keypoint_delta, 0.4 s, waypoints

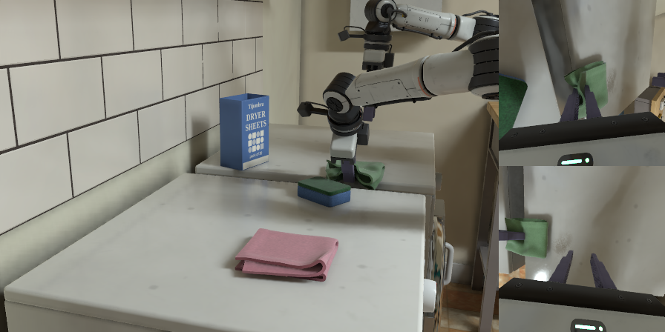R 307 242 1373, -5 100 2, 31 0 95, 44. L 226 342 1173, 19 79 59, 24 -62 75, 14. Camera 358, 0 27 96, 100 0 0

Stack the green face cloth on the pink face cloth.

R500500500 L502461496491504496496495506
